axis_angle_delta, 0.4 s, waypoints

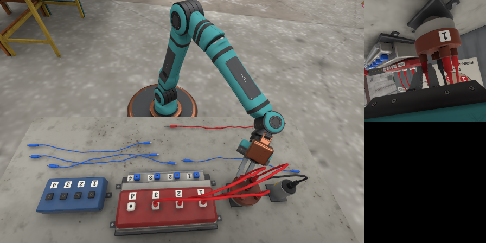R 825 -30 124, 48 -77 -41, 85 53 0, 14. Base. Camera 892 -355 720, -50 32 -81, 44 89 8

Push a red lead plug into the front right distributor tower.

position: 0.0 0.0 0.0; rotation: 0.61 0.79 0.08 0.2; gripper: 2.8
base: 0.0 0.0 0.0
